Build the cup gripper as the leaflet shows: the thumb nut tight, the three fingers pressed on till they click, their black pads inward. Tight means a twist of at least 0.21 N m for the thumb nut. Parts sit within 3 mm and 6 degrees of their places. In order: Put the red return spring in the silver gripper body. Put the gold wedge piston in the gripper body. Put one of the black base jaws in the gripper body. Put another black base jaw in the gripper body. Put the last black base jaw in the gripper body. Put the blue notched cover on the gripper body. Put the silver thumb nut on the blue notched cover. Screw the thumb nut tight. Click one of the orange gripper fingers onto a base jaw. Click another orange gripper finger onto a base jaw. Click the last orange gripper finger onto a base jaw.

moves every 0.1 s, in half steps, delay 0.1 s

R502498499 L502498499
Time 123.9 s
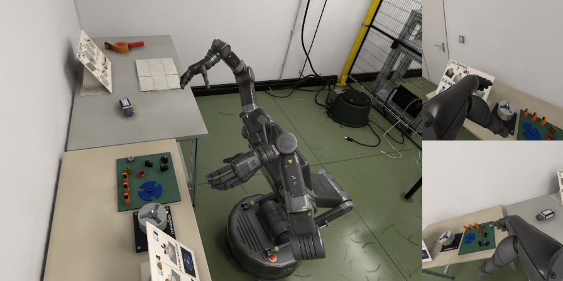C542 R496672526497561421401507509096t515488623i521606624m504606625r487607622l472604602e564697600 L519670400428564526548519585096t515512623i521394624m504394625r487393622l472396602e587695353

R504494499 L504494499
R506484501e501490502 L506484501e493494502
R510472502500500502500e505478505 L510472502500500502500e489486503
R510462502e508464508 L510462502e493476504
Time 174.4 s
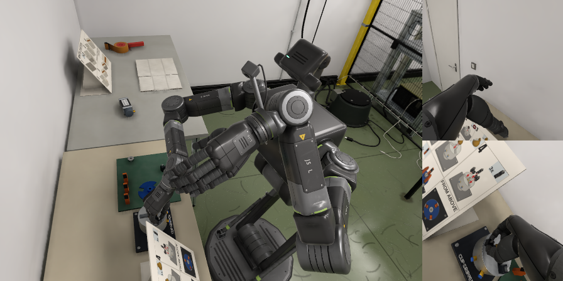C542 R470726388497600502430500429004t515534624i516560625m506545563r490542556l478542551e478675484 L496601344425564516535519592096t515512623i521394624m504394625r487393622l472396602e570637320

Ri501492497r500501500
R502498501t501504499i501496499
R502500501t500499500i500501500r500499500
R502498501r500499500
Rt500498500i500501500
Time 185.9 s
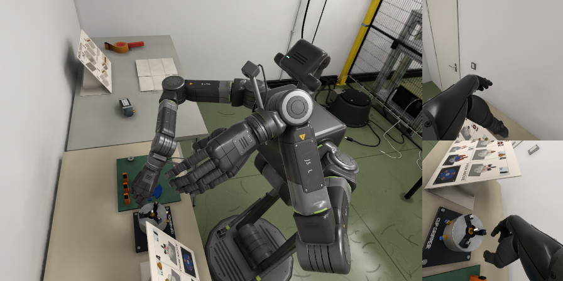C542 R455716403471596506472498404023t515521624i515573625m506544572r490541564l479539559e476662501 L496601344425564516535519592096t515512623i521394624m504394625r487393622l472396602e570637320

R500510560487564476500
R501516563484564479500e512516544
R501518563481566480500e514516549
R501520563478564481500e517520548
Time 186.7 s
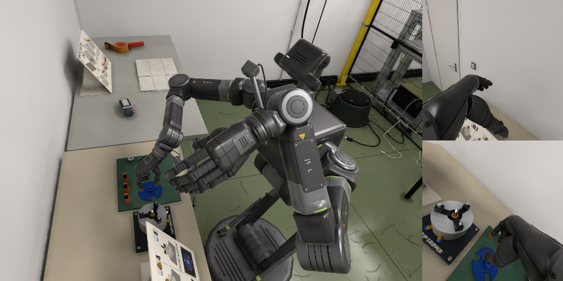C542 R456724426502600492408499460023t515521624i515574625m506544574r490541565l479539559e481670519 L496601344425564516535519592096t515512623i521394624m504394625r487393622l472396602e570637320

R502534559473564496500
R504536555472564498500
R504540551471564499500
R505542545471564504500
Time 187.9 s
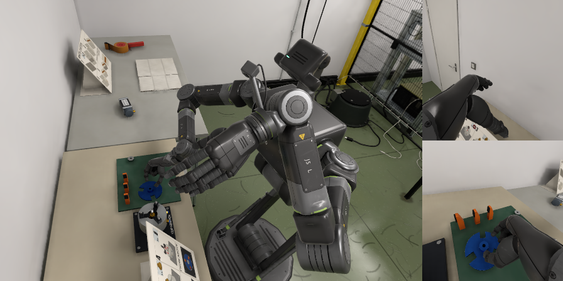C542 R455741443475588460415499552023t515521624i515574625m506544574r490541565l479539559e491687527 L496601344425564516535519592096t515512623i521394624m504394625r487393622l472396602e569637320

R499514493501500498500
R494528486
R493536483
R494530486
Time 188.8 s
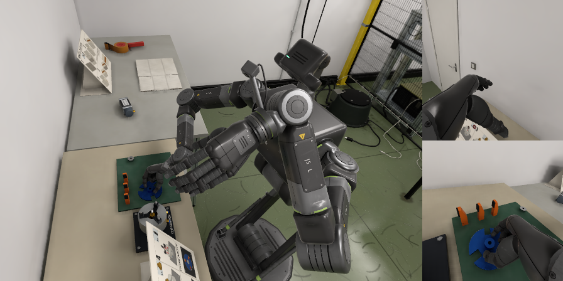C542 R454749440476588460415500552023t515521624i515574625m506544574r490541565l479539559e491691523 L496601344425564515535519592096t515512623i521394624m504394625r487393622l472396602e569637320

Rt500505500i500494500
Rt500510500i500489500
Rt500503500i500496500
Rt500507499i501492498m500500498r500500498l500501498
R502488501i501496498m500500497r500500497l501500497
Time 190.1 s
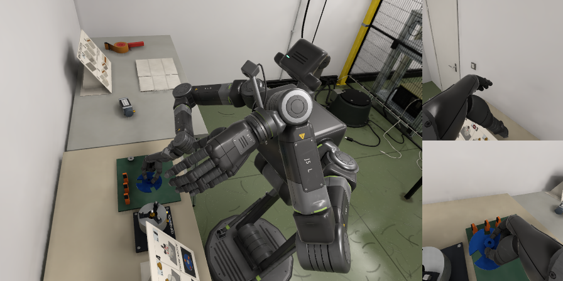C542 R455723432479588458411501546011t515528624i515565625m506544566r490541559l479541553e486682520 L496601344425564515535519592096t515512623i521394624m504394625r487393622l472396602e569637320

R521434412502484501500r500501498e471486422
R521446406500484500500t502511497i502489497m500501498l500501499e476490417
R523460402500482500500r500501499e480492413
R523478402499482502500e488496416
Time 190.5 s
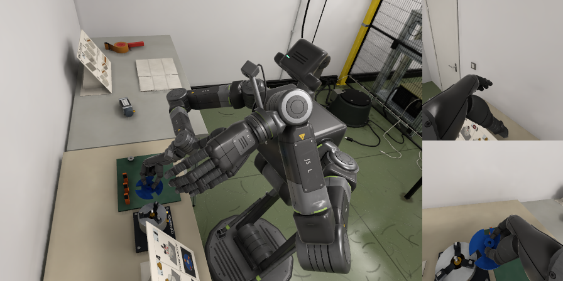C542 R459712415483589457407500536010t515529624i515565625m507545563r490542557l478542551e480680506 L496601344425564515535519592096t515512623i521394624m504394625r487393622l472396602e570637320

R523496407499480502500e495500420
R519514425499482502500
R513528455497488501500
R506530483498494499500
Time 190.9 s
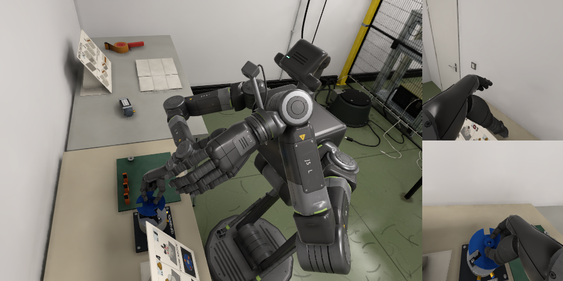C542 R463712398488589455403499524010t516529624i515565625m507545563r490543556l478542551e479680491 L496601344425564515535519592096t515512623i521394624m504394625r487393622l472396602e569637320

hold
hold
R501498503
hold
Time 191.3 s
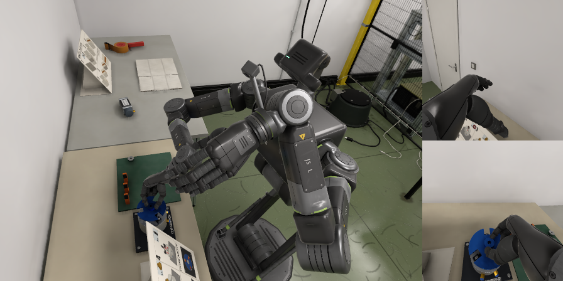C542 R464715396489588454403500523010t516529624i515565625m507545563r490543556l478542551e479682490 L496601344425564516535519592096t515512623i521394624m504394625r487393622l472396602e570637320

R502498501499500502500
R503498504496500503500
R505500504495500506500
R504504506
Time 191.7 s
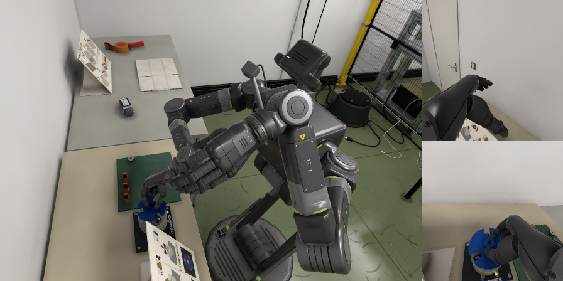C542 R464716396488588453403499523010t516529624i515565625m507545563r490543556l478542551e479682490 L496601344425564516535519592096t515512623i521394624m504394625r487393622l472396602e570637320

R503508504
R501510503
R500510500
R502510501
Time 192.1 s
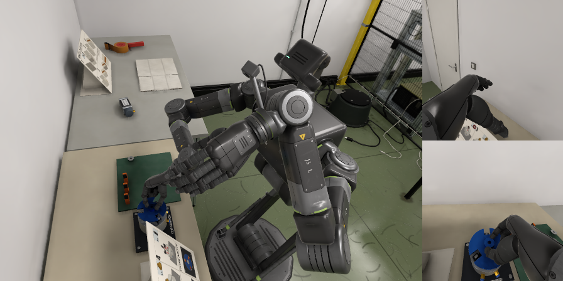C542 R464718397487587452403497523010t516529624i515565625m507545563r490543556l478542551e480684491 L496601344425564516535519592096t515512623i521394624m504394625r487393622l472396602e570637320

R502510501
R501510503t500511497
R501510503
R501510503
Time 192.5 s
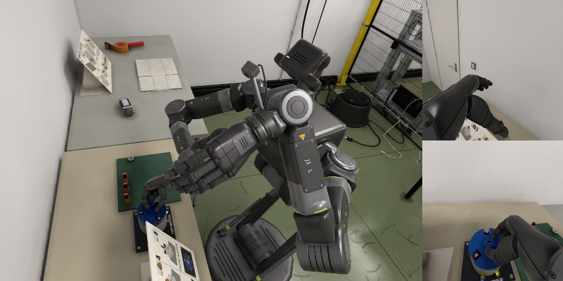C542 R464720396487587452403497523010t515529624i515565625m507545563r490543556l478542551e480685491 L496601344425564516535519592096t515512623i521394624m504394625r487393622l472396602e569637320

R501510503
R502510501
R502498501
hold
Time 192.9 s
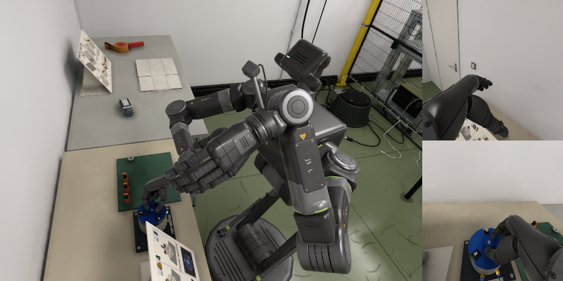C542 R464722397487587452403498523010t515530624i515565625m507545563r490543556l478542551e481686491 L496601344425564516535519592096t515512623i521394624m504394625r487393622l472396602e569637320

hold
hold
hold
R501496503
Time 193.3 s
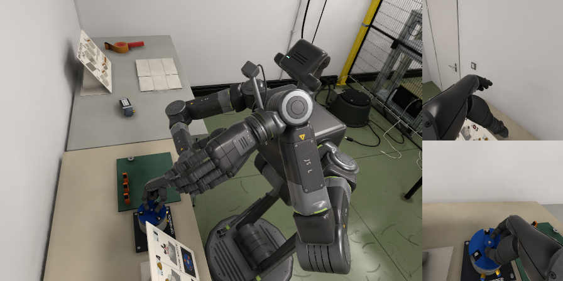C542 R464721396487587452403497523010t515530624i515565625m507545563r490543556l478542551e481686491 L496601344425564516535519592096t515512623i521394624m504394625r487393622l472396602e569637320

hold
R501492503
R502490501
R502490501
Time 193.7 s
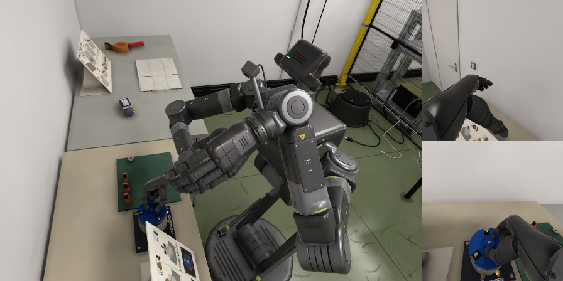C542 R464721396487587452403497523010t515530624i515565625m507545563r490543556l478542551e481686491 L496601344425564516535519592096t515512623i521394624m504394625r487393622l472396602e569637320

hold
hold
hold
R501498503498502499500
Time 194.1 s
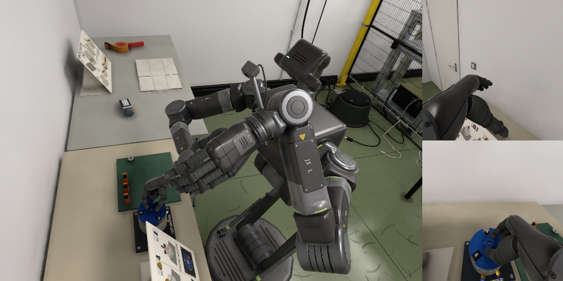C542 R464720396487587452403497523010t515530624i515565625m507545563r490543556l478542551e481685491 L496601344425564516535519592096t515512623i521394624m504394625r487393622l472396602e569637320

R503500504496506498500
R502502505495508497500
R503506504496506498500
R501508503
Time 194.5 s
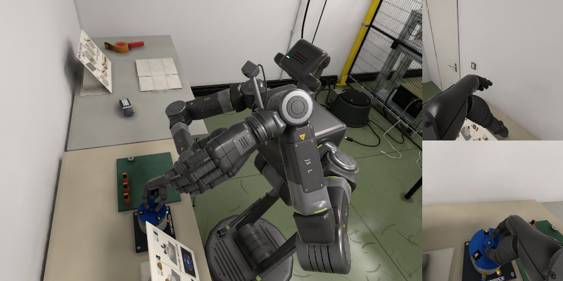C542 R464720397486586451404499526010t515530624i515565625m507545563r490543556l478542551e481686491 L496601344425564516535519592096t515512623i521394624m504394625r487393622l472396602e570637320

R502510501t502510498
R502510501
R502510501
R501510503
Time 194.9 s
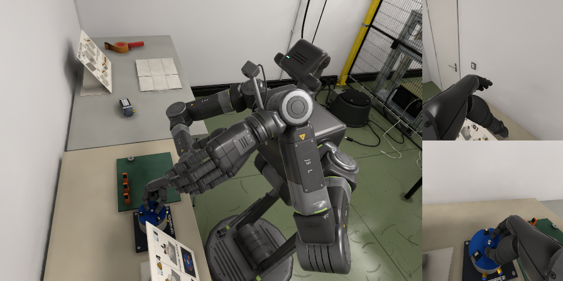C542 R464723396486586451404499527010t515529624i515565625m507545563r490543556l478542551e482688491 L496601344425564516535519592096t515512623i521394624m504394625r487393622l472396602e570637320

R501510503
R501508503
hold
hold
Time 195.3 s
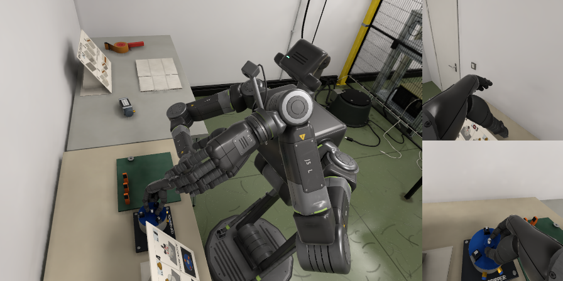C542 R464725397486586451404499527010t515529624i515565625m507545563r490543556l478542551e482689491 L496601344425564516535519592096t515512623i521394624m504394625r487393622l472396602e569637320

hold
R501500503t501505499i501495499
Rt500499500i500501500
hold
Rt500498500i500502500
R500498500t500498500i500502500
R502494501t499496500i500503500
R502488501t499493500i500504500m500499505r500499504l500499501
R502480501m500498507l501497503
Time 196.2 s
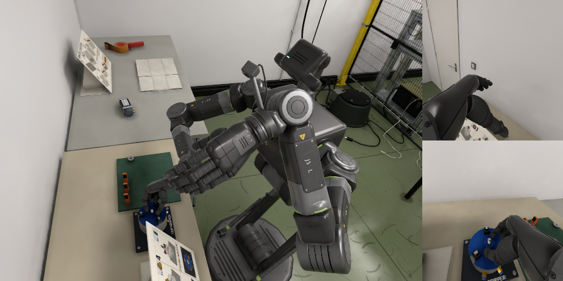C542 R464725397486586451404500527015t516526624i516568625m507545563r490543556l478542551e482689491 L496601344425564516535519592096t515512623i521394624m504394625r487393622l472396602e569637320

R501472503t500497500m500498508l501497504e493484496
R501470503m500500506r500497504l501499505e492482498
R501478503t500501500i499501500m500501504r500498504l500500504
hold
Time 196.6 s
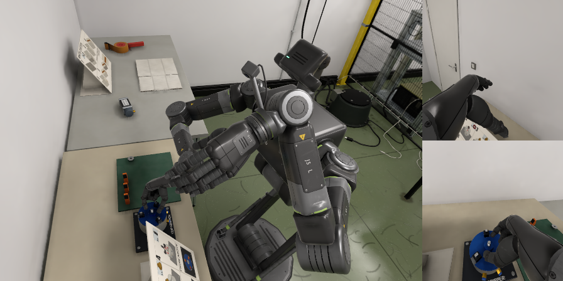C542 R464721397486586451404499527021t515521624i516571625m507543571r490541561l479539556e481686491 L496601344425564516535519592096t515512623i521394624m504394625r487393622l472396602e569637320

Rr500500502l500500502
Rm500500501r500500502
hold
Rt500499500i500502500m500500501
Rt500492501i501510501m499500509
Rt500480502i504522502m498514535
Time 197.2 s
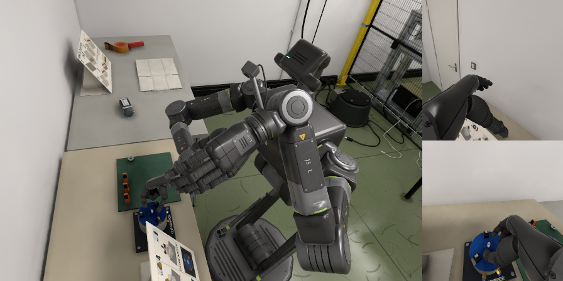C542 R464720397486586451404499527021t515522624i515572625m507543574r490540566l479539559e481686491 L496601344425564516535519592096t515512623i521394624m504394625r487393622l472396602e569637320

Rt500474500i505524500m497543548r500501500l500500501
Rt500475497i505519498m499558538
Rt500484497i506513497m502548516
Rm503525502
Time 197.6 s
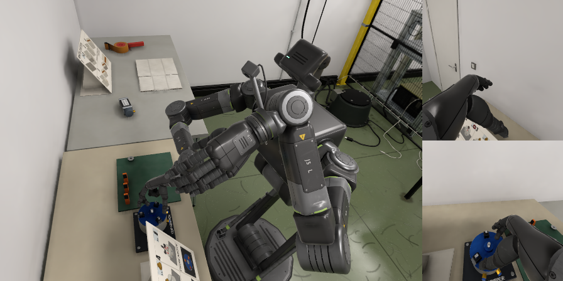C542 R464720397486586451404499527078t515496625i520598626m504581623r490540566l478539560e481686491 L496601344425564516535519592096t515512623i521394624m504394625r487393622l472396602e569637320

Rm502509499
hold
R499492506503494499500t500509501i500495501m500494500
R493480514505482498500t500511501i500489501m500488500
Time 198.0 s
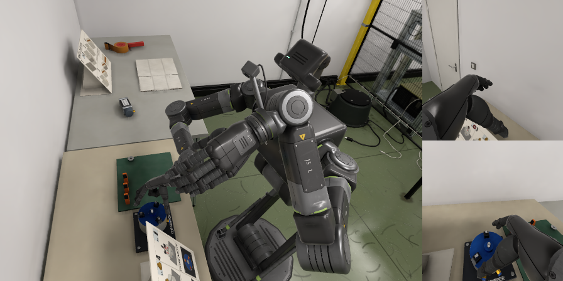C542 R464720397486586451404499527096t515488623i524606624m507606625r490540566l478539560e481686491 L496601344425564516535519592096t515512623i521394624m504394625r487393622l472396602e569637320

R480474537510466498500t500513501i500488501m500487500
R464478569514452498500t500512500i500489500m500488500
R454488593518446500500t500513500i500489500m500488500e506446630
R450496607517444502500t500513500i500489500m500488500e518444631
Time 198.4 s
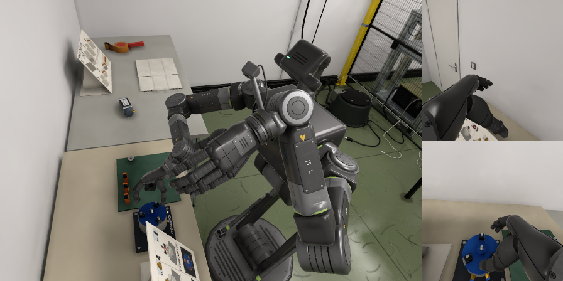C542 R461717403496589455400500507074t515502624i524592626m506592625r490540566l478539560e480681502 L496601344425564516535519592096t515512623i521394624m504394625r487393622l472396602e569637320

R449506609517446502500t500513500i500489500m500488500
R449512609516448503500t500504500i500490500m500495500
R451516605515450505500t500502500i500495500m500495500
R451518605514450507500t500502500i500496500m500497500
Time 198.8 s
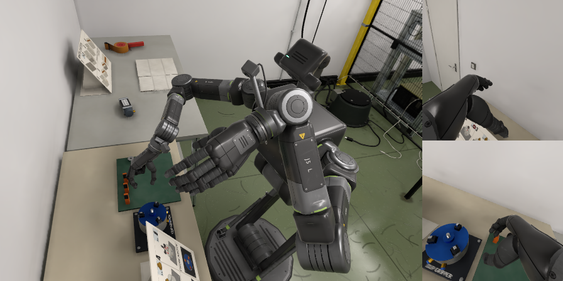C542 R451718424510594467404500471046t515517624i524578626m506578625r490540566l478539560e484671525 L496601344425564516535519592096t515512623i521394624m504394625r487393622l472396602e570637320

R452522603514450507500t500502500m500498500l501500499
R451524605514450509500t500507499i500495499m500497499r500500498l501500498
R455526602513452511500t500501500i500499500m500499500r500500501l501500500
R455528602513452511500r500500501l500500501
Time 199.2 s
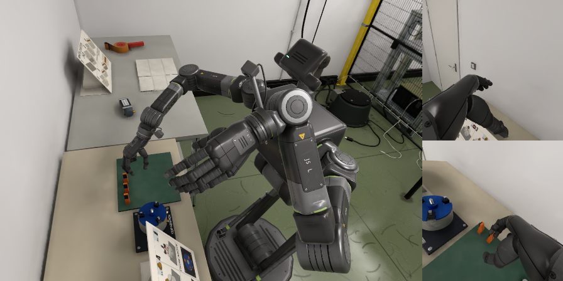C542 R441722445514597480419500441040t515519624i524574625m506575625r490540565l479539559e491667538 L496601344425564516535519592096t515512623i521394624m504394625r487393622l472396602e570637320

R455532601512450512500i500502500l500500501
R457534602511448514500
R459540598510448516500
R460546596510444516500e497516492
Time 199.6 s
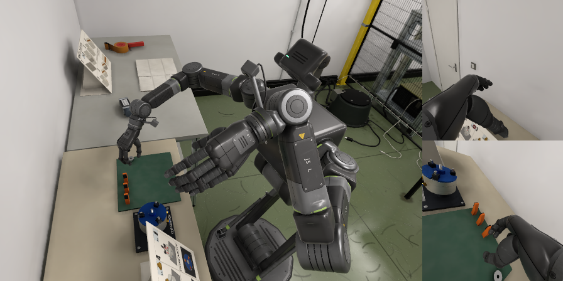C542 R432729465511599492442500419040t515519624i524574625m506574625r490540566l479539560e494667542 L496601344425564515535519592096t515512623i521394624m504394625r487393622l472396602e570637320

R467550582508446515500e491522482
R478548558506452516500e489520481
R489536532503466512500e493520483
R497518512
